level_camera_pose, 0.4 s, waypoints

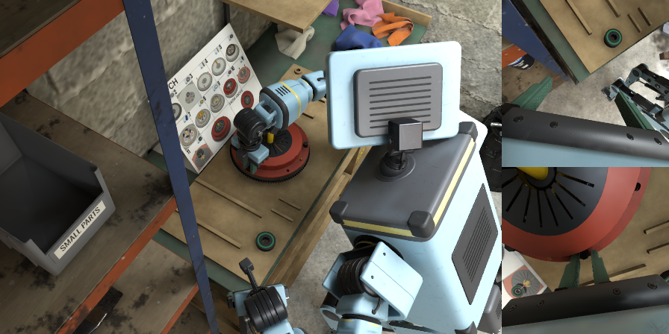R -4 1166 810, 0 100 0, 73 0 -68, 21. L 11 1083 381, -9 88 47, 98 0 19, 110. Base. Camera 1237, 0 82 57, 100 0 0
R499792452500600500573500432021 L503771345491588547598500519110 B500500500

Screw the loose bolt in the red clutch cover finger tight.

R500792452500600500598500482021
